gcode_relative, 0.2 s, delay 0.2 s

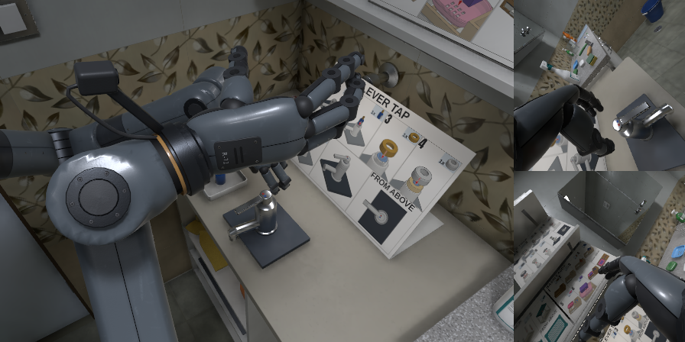R 535 76 580, 57 82 7, 82 -57 2, 96, tips 17 -13 122, 29 106 124, 6 107 125, -18 107 121. L 575 291 184, 26 13 -96, -44 90 0, 56, tips 17 -9 124, 27 -81 125, 6 -82 125, -13 -40 67. Camera 409 -247 780, 18 67 -72, 96 -26 0

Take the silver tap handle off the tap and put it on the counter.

T1 G91 G1 X0.1 Y-0.1 Z0.0
T2 G91 G1 X0.2 Y-0.1 Z0.0 A0.0 B0.0 C0.0 S48.9
T2 M100 (thumb) 0.1 -3.0 0.0
T2 M100 (index) -0.1 1.3 0.0
T2 M100 (middle) 0.0 1.3 0.0
